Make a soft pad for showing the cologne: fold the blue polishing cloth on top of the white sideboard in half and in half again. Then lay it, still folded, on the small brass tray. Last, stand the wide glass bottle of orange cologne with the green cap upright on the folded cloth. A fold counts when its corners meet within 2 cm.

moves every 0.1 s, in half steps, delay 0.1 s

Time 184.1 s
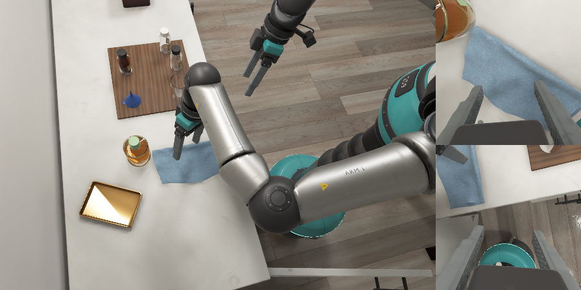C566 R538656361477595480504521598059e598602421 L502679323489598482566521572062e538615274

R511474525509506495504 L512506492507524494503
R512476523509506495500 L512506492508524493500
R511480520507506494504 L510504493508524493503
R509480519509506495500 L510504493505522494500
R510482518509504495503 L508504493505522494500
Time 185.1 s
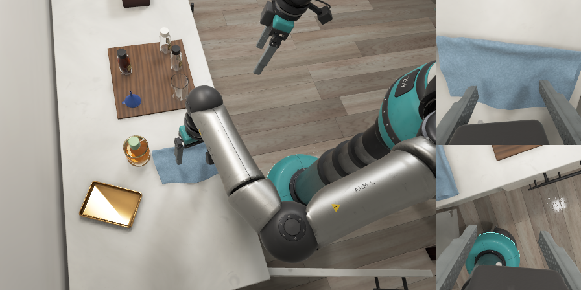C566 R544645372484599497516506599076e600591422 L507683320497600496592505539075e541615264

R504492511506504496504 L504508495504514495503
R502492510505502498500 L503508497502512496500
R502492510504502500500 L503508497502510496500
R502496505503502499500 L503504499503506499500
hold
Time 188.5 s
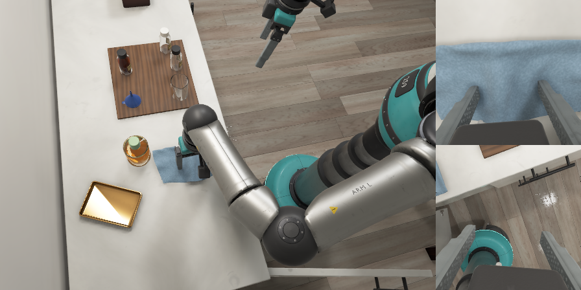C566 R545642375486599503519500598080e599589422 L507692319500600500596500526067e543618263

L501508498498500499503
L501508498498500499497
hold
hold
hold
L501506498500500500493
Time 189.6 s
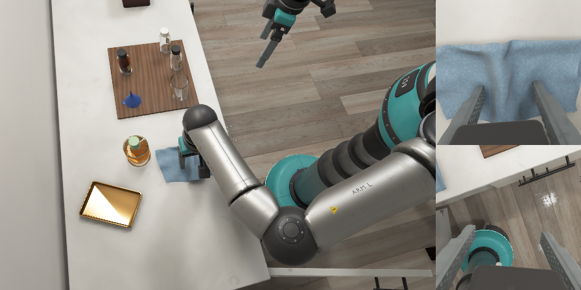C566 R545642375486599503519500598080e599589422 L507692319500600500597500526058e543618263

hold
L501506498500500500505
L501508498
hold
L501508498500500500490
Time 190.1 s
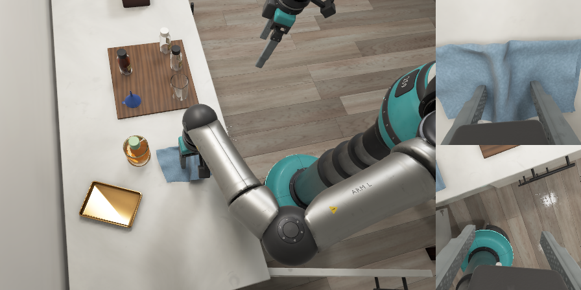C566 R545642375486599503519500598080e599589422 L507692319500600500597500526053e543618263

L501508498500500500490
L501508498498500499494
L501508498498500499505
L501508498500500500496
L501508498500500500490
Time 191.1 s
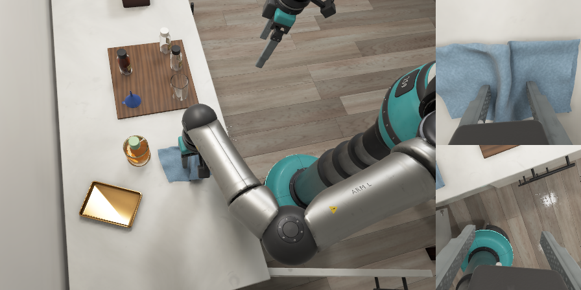C566 R545642375486599503519500598080e599589422 L507692319500600500597500526043e543618264

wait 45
L503506499500500500490
L503508499500500500490
L501508498500500500495
L501508498500500500504
L501508498500500500495
hold
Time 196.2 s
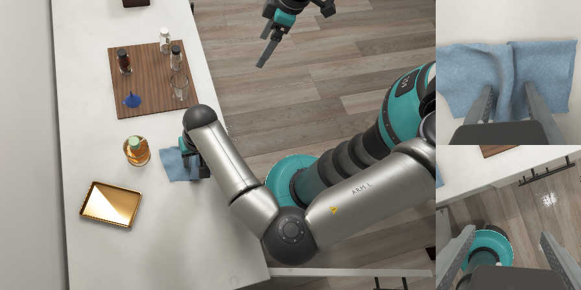C566 R545642375486599503519500598080e599589422 L507692319500600500597500526037e543618263

hold
hold
L501508498498500499495
hold
hold
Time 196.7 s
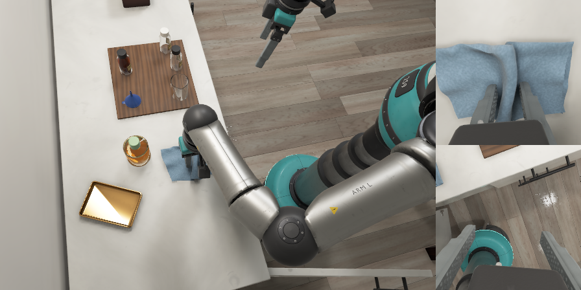C566 R545642375486599503519500598080e599589422 L507692319500600500597500526026e543618263

hold
L501508498500500500495
hold
hold
hold
L501506498498500499494
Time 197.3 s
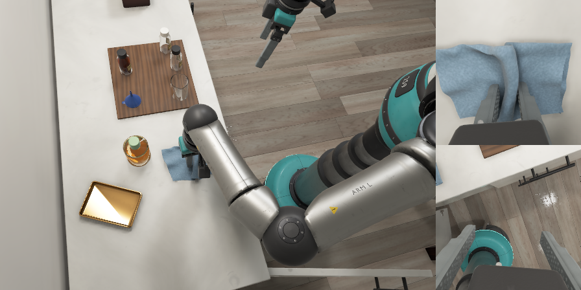C566 R545642375486599503519500598080e599589422 L507692319500600500597500526021e543618263

L501508498
hold
hold
L501508498501500498495
hold
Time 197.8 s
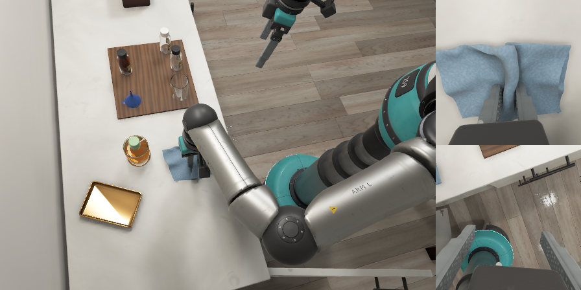C566 R545642375486599503519500598080e599589422 L507692319500600500597500526012e543618264

hold
hold
L501508498500500500497
hold
hold
L503508499498500499500
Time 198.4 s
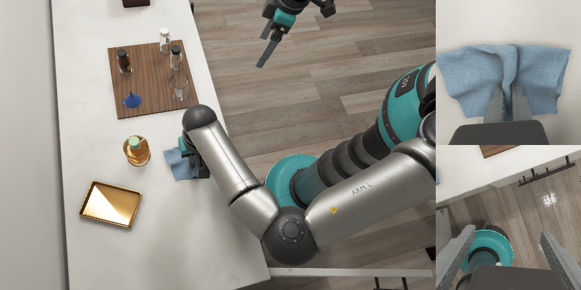C566 R545642375486599503519500598080e599589422 L507692319500600500597500526007e543618263

L503508499498500499497
hold
hold
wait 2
L501508498500500500490
hold
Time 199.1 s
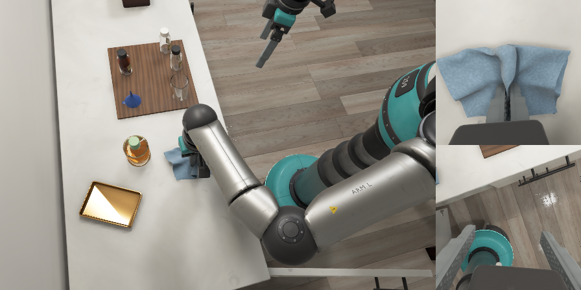C566 R545642375486599503519500598080e599589422 L507692319500600500597500526003e543618263

hold
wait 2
L501498498
L503496499499500497500
L503490499
L503484499501502498500
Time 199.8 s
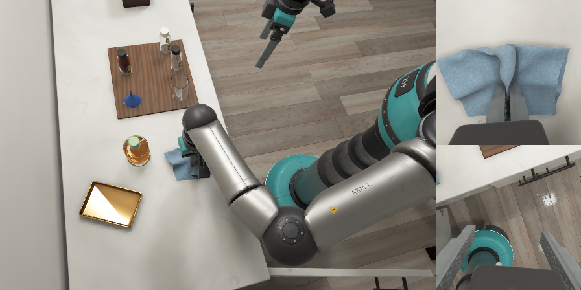C566 R545642375486599503519500598080e599589422 L508692319501600500596499526003e543618263

L500480500
L497478501500500500500
L496474500499500502500
L495472498498500504500
L493472497498500504500
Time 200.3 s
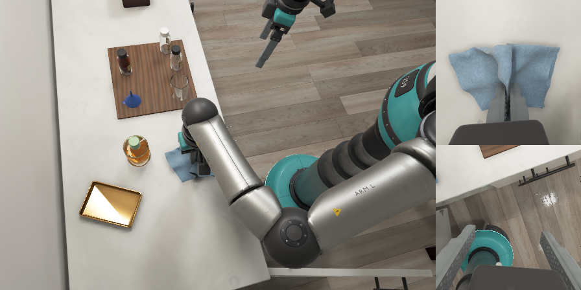C566 R545642375486599503519500598080e599589422 L507686319500600500597500526003e543616262

L493474497498500505500
L493474497498500505500
L494474495499500506500
L493476492499500506500
L491478491498500508500
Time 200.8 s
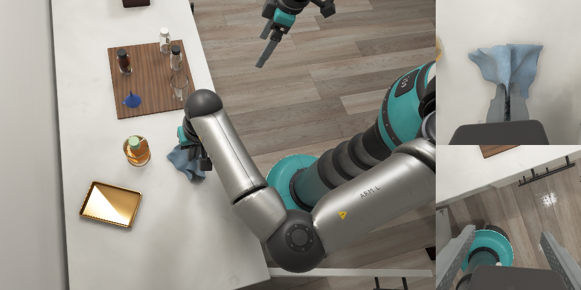C566 R545642375486599503519500598080e599589422 L505678317495600498596506526003e543613261

L490480493497500507500
L490482493498500505500
L490486493498500505500
L492490494498500505500
hold
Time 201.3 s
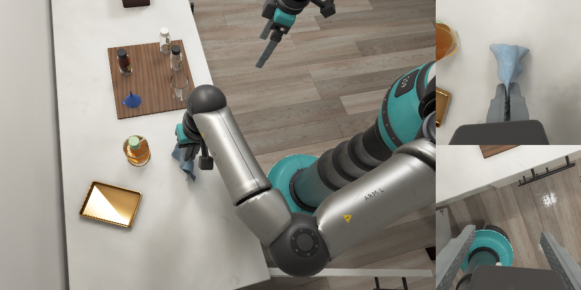C566 R545642375486599503519500598080e599589422 L503673316489599496596512526003e543611259

L498498499
hold
hold
hold
hold
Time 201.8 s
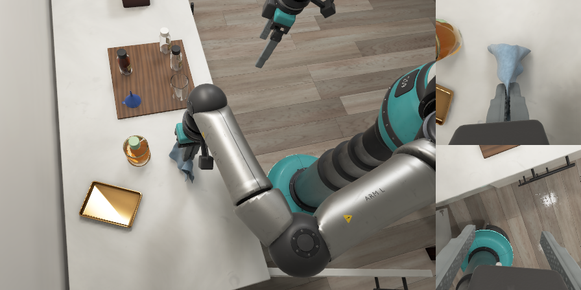C566 R545642375486599503519500598080e599589422 L502673315488599496596513526003e543611259

hold
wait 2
L500498500501494498500
L501498498502488496500
L499496497502484495500
L500494500502480495500
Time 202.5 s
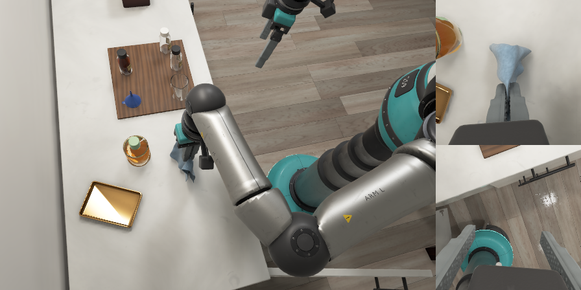C566 R545642375486599503519500598080e599589422 L502673315490599496595511530003e543611260

L502494501503478493500
L503494499503478493500
L503496499504476491500
L502496501506472492500
L502496501507472490500
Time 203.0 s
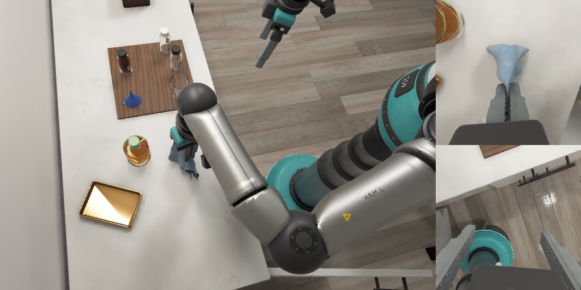C566 R545642375486599503519500598080e599589422 L503671315497600498587504549003e542611261

L500494500507472490500
L500496500509470491500
L502496501510468492500
L502498501510468493500
L500498500510470493500
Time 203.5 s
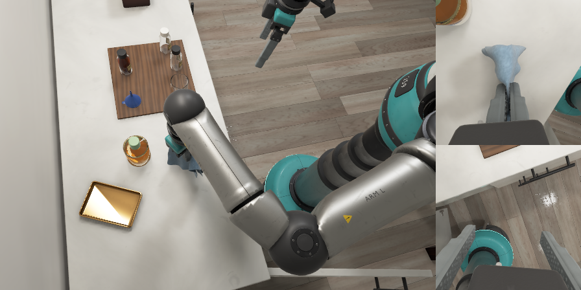C566 R545642375486599503519500598080e599589422 L503670315506600506570492571003e543611260

L499498502512470492500
L501500503514470493500
L502500501514468493500
L502500501515468496500
L502500501515470496500
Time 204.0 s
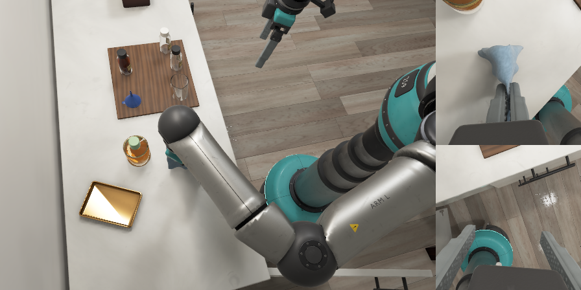C566 R545642375486599503519500598080e599589422 L503670316508598519546479586003e545611256

L500498500516470494500
L500498500518470495500
L503498499517472497500
L503500499517472497500
L503500499517474497500
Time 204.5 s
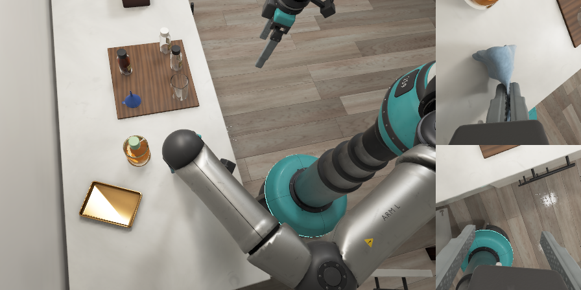C566 R545642375486599503519500598080e599589422 L504670316504593536519464591003e550610249

L503500499516474499500
L503500499516476499500
L503502499516478499500
L501502498515478500500
L503502497513480500500
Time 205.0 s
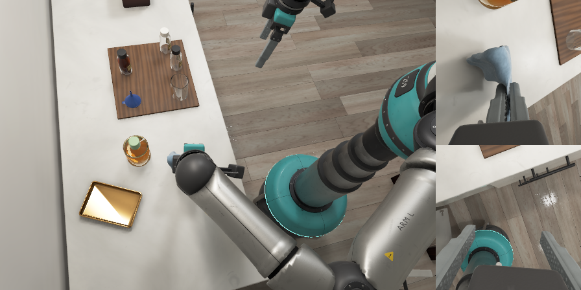C566 R545642375486599503519500598080e599589422 L504670315496587550497450587003e556606242

L503502497513482501500
L502502496511484501500
L502500496509486500500
L501500498
hold
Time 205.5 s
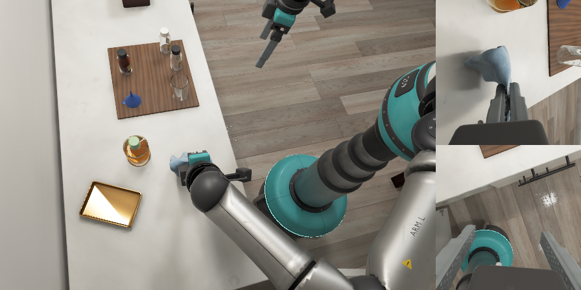C566 R545642375486599503519500598080e599589422 L505670315487581557483441579003e561602237

hold
hold
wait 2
L500502496502500501500
L502504492504500500500
L502506490506498501500
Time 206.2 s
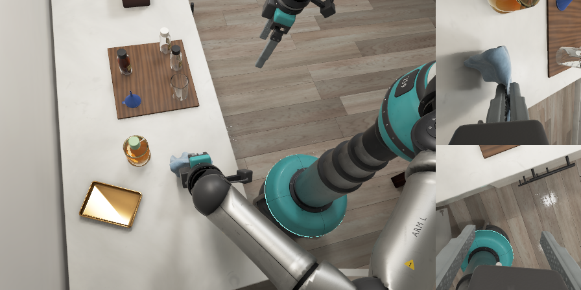C566 R545642375486599503519500598080e599589422 L505671314486580558483440578003e562602237

L503506488506498501500
L503506488506500501500
L504506486
L505508485504500500500
L504508482506500501500
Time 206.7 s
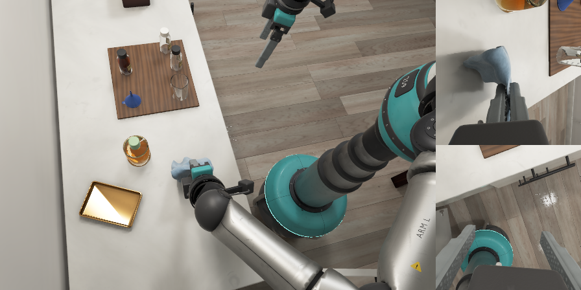C566 R545642375486599503519500598080e599589422 L506672311486577562483436575003e564600235

L505508480505500502500
L507508479504500502500
L507510479504500500500
L505510480504500500500
L506510478504500502500
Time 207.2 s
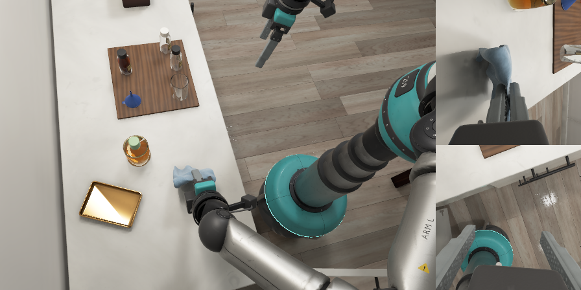C566 R545642375486599503519500598080e599589422 L508675305485574566483433572003e566598234

L506508478504500502500
L505508480
L504510482502500501500
L503508484504498502500
L502508486
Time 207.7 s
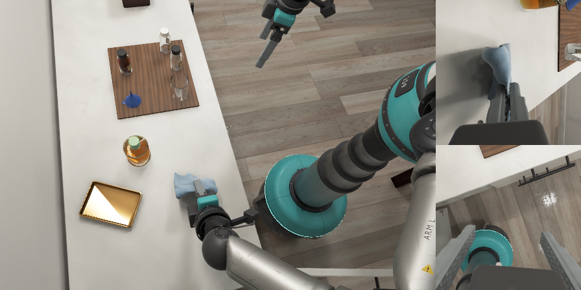C566 R545642375486599503519500598080e599589422 L509677300484572568484431570003e568596233

L503508488503500499500
L503510488
L502508490502500501500
L502508492
L500506496
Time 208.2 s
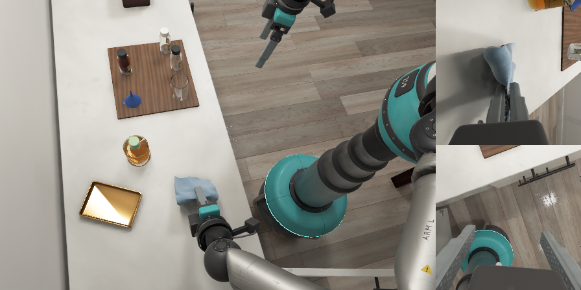C566 R545642375486599503519500598080e599589422 L510680296484571569484429569003e568596232

hold
hold
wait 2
L502504496
L502508492
L503510488
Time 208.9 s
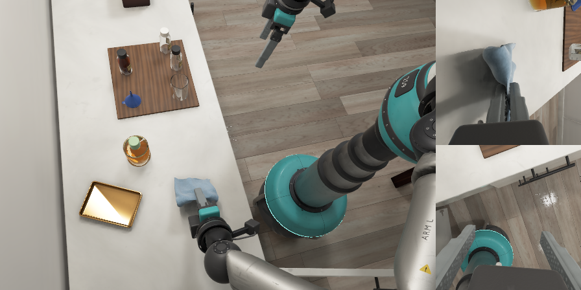C566 R545642375486599503519500598080e599589422 L510681296484571569484429569003e568597232

L504512486
L503514484
L502516486501500498500
L501516487
L503516488
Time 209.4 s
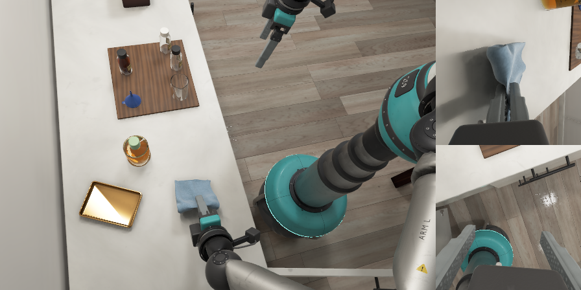C566 R545642375486599503519500598080e599589422 L510684292484571569484429569003e568598233

L504518486
L504516486
L504514491
L503510493
L500504496
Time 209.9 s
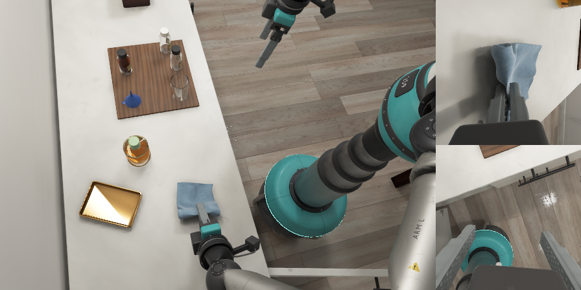C566 R545642375486599503519500598080e599589422 L511689289484571569484429569003e567599233

hold
hold
hold
L501494503
L499488506
L497484507497500501500
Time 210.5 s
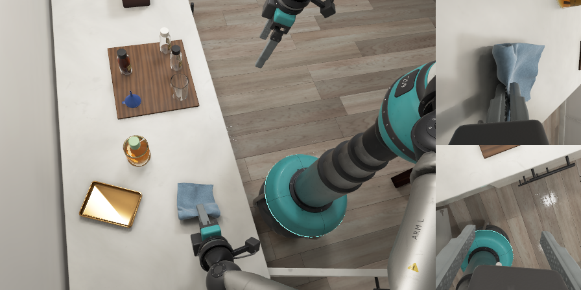C566 R545642375486599503519500598080e599589422 L511689288484571569484429569003e568599233

L496480509
L498478510496500498500
L498478510495500498500
L495478511495500498500e507496494
L494476513494500499500
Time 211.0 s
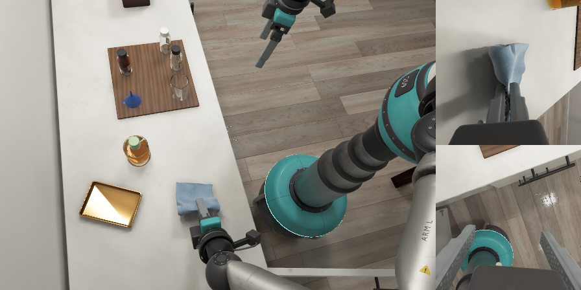C566 R545642375486599503519500598080e599589422 L511683291485573566483432571003e569597232

L494472517492502498500
L496472518490500498500
L497474516488500497500
L497476516486500496500
L497478516486500496500
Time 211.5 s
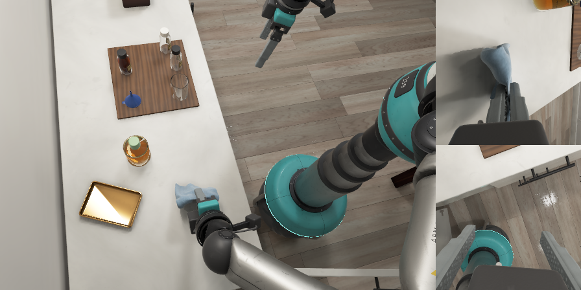C566 R545642375486599503519500598080e599589422 L509676295486579560483438577003e570595232

L497480512486500496500
L496484509488500497500
L496486509488500497500
L498488508488500497500
L499490506490498498500
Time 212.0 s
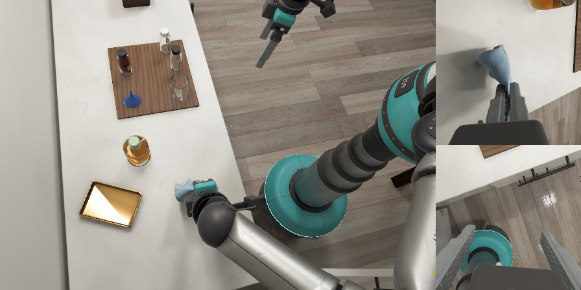C566 R545642375486599503519500598080e599589422 L508671298489586550481449584003e568596233

L499494506492498498500
L498496504492500498500
hold
hold
hold
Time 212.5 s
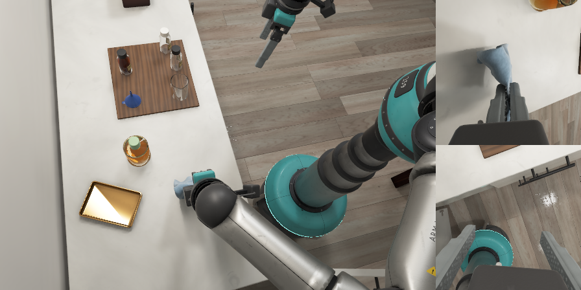C566 R545642375486599503519500598080e599589422 L508670299490590543480456587003e566597234

L500500500
hold
hold
hold
hold
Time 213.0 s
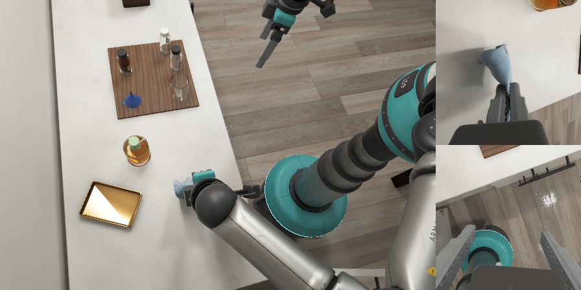C566 R545642375486599503519500598080e599589422 L508670299490590543480456587003e566597234

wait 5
L501502503498500499500
L502504505494500499500
L501508507492500498500
L500510509492500498500
L498510510492500498500
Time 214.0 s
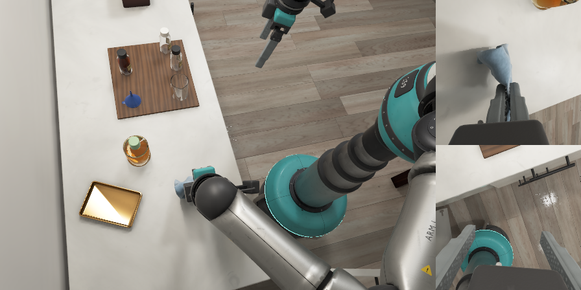C566 R545642375486599503519500598080e599589422 L509671300491592539480460589003e564599235

L498510514490500498500
L498510514490500498500
L498508514490500498500
L496508514488500497500
L495508515488500497500
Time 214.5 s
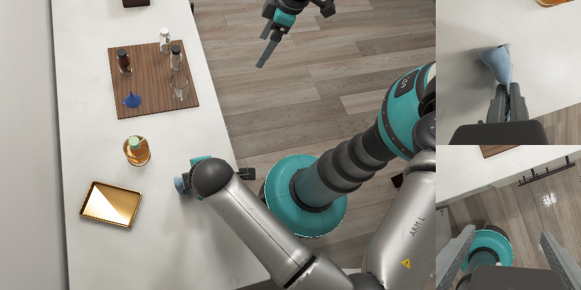C566 R545642375486599503519500598080e599589422 L508673304493595531479468593003e560603238

L495506515488498497500
L497504512488498497500
L497506512488500497500
L496506514490500498500
L496506514490500498500e481506522
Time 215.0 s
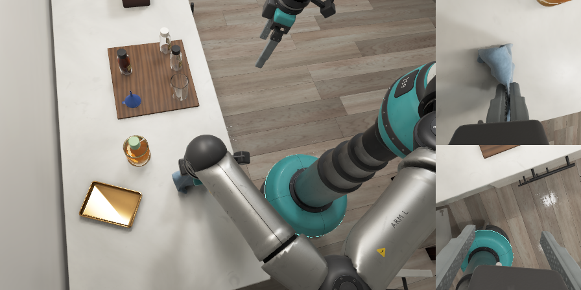C566 R545642375486599503519500598080e599589422 L507675308495598521478479595003e554609244

L497504512489500499500
L498504510489500499500
L498506508492500498500
L498504510495500498500
L497502507495500498500
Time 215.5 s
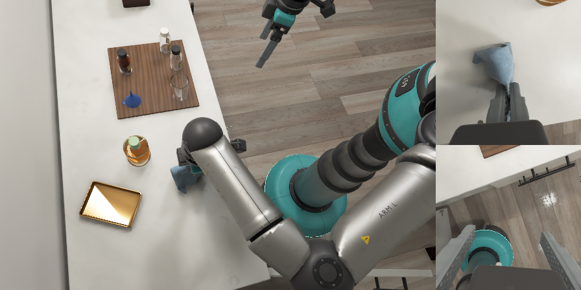C566 R545642375486599503519500598080e599589422 L506676311497599512477487597003e550611250

hold
hold
hold
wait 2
L502500501502500501500
L504498502504500502500
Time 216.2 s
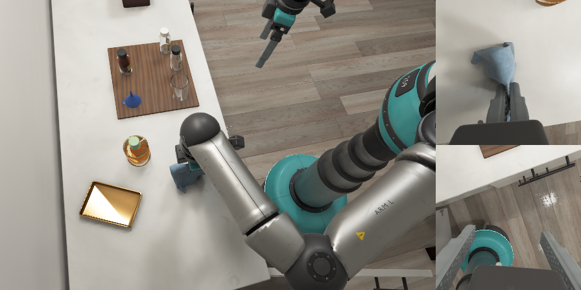C566 R545642375486599503519500598080e599589422 L506676312497599511477489597003e548612252

L503494503506500501500
L501494503506500501500
L501494503508500502500
L503494503508500502500
L503492503508500502500
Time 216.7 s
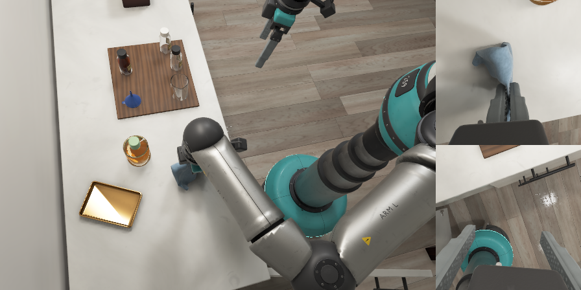C566 R545642375486599503519500598080e599589422 L506675312496598517478483596003e550611250

L503492503510500502500
L505492502510500502500
L505494502510500502500
L503494503510500502500
L503494503512500503500
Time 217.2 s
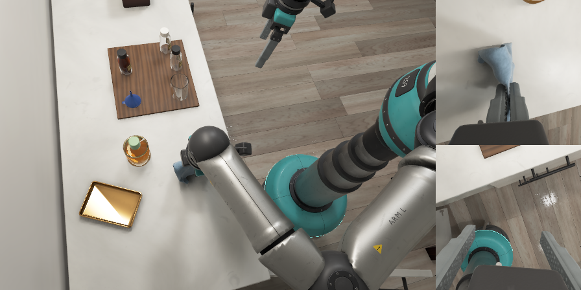C566 R545642375486599503519500598080e599589422 L507673313494596526478473594003e553609246

L504494502512500503500
L504494502512500503500
L505496504514500504500
L506498507514500502500
L508498506514500502500
